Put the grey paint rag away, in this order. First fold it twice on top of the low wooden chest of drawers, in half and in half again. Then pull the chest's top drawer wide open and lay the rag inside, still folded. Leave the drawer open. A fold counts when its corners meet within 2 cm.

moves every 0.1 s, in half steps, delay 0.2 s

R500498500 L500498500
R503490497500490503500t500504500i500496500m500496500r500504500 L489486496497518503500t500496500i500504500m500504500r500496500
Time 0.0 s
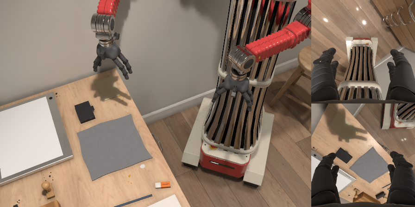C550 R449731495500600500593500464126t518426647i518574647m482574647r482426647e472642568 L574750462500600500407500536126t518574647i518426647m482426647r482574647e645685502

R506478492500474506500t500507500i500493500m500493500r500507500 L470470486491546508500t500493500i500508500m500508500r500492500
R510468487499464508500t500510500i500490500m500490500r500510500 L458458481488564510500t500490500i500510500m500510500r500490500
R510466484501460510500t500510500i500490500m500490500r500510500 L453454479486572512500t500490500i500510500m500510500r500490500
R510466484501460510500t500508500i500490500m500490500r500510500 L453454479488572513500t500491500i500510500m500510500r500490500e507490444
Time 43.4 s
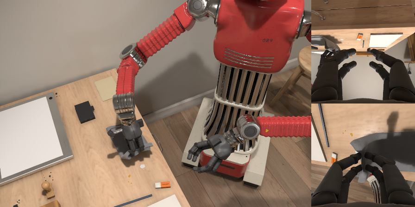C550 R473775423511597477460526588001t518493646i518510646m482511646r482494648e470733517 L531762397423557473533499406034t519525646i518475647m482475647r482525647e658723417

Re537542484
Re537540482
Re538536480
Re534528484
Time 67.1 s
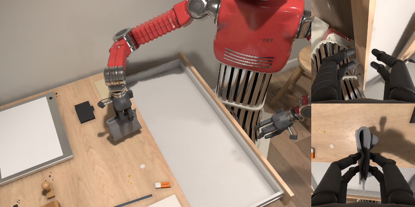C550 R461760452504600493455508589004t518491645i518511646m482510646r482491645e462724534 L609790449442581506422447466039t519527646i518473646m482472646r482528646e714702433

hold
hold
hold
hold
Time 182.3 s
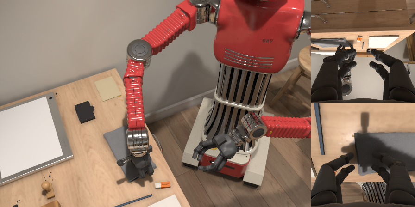C550 R477786406497600506450493586043t518470647i518530646m482530646r482469647e482701480 L536761398423558473533499406034t518525647i518475647m482475647r482525646e658748432

R500512500
R500506503
R501502502
hold
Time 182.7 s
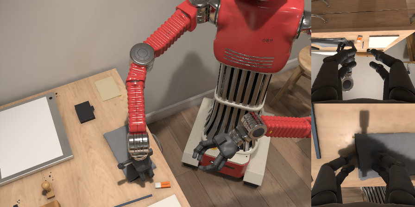C550 R478790406496600507450492586043t518471647i518530646m482530646r482470646e483703479 L536761398423558473533499406034t518525647i518475647m482475647r482525646e658748432

Rt500499500m500500501
R500502503t500502500i500499501m500499501r500502501
R500502506t500505500i500495500m500495500r500505500
R497502508
R495504510t500505500i500495500m500495500r500506500
R496502511t500505500i500495500m500495500r500505500
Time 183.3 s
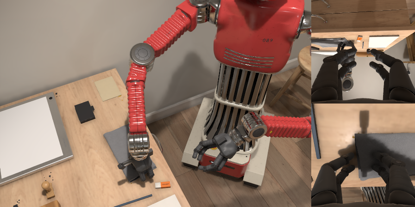C550 R477790406496600507450492586038t518474647i518528647m482528647r482472647e482703480 L536761398423558473533499406034t518525647i518475647m482475647r482525646e658748432

R496502511t500505500i500496500m500496500r500505500
R496502511t500505500i500496500m500496500r500505500
R496502511t500505500i500496501m500496501r500505500
R496502511t500505500i500497501m500497501r500505500
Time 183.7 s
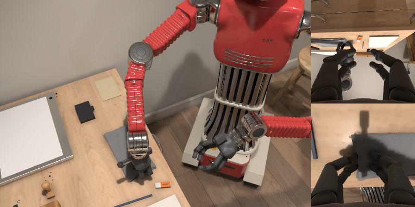C550 R476790408496600507450492586026t518480647i518522646m482522646r482478647e481702481 L536761398423558473533499405034t518525647i518475647m482475647r482525646e658748432

R495502512t500505500i500497501m500497501r500505500
R495502512t500505500i500496501m500496501r500505500
R495502512t500505500i500497501m500496501r500505500
R495502510t500506500i500497501m500497501r500505500
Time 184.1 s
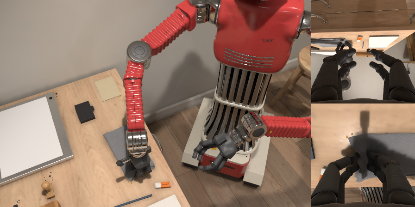C550 R476790410496600507450492586014t518486647i518516646m482516646r482483647e479702483 L536761398423558473533499405034t518525647i518475647m482475647r482525646e658748432

Rt500506500i500496501m500496501r500506500
Rt500507499m500496500r500506499
Rt500505499i500495500m500496500r500507499
Rt500503499i500497500m500495500r500508499
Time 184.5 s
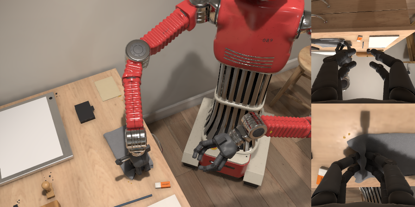C550 R475790410496600506450492586006t518490648i518512646m482511646r482487647e478702484 L536761398423558473533499406034t518525647i518475647m482475647r482525646e658748432

R498496507496500498500i500499500m500499500
R496486511490500495500t500511496i500489496m500490496r500512495
R493476514486500493500t500522489i500474486m500475486r500527484
R492466515484500490500t500530482i500461475m500462475r500539473
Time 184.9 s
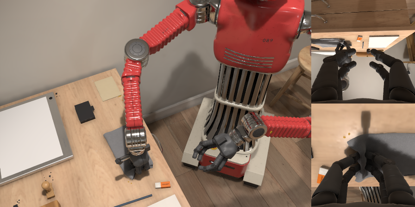C550 R475789411497600505450494586006t518490648i518512648m482511648r482488649e478701484 L536761398423558473533499406034t518525647i518475647m482475647r482525646e658748432

R490458519480500488500t500531480i500459472m500460473r500541471
R485452526476500484500
R483450533473500484500m500462474
R482454534474500485500
